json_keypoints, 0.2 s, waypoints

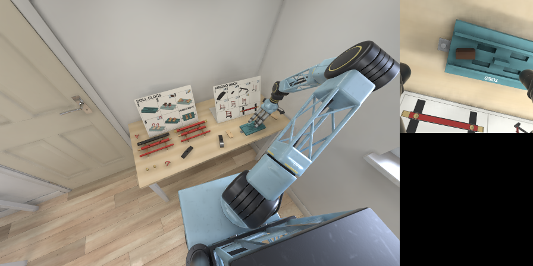R 583 -491 94, 4 3 -100, -35 94 1, 141, tips 0 -84 176, 30 125 157, 0 80 179, -30 125 157. Base. Camera 11 184 907, 56 -16 -81, -27 -96 0
{"arm": {"points": [578.2, -495.0, 214.1, 611.3, -566.8, 93.1, 554.8, -416.0, 95.4], "thumb": [0.0, -83.9, 176.4], "index": [30.3, 125.0, 156.7], "middle": [0.0, 80.5, 178.5], "ring": [-30.3, 125.0, 156.7]}, "base": [0.0, 0.0, 0.000]}

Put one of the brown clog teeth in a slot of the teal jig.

{"arm": {"points": [566.8, -505.0, 206.3, 609.4, -556.5, 83.3, 554.8, -423.6, 93.1], "thumb": [0.0, -74.9, 175.4], "index": [30.3, 124.3, 157.2], "middle": [0.0, 70.5, 177.5], "ring": [-30.3, 124.3, 157.2]}}
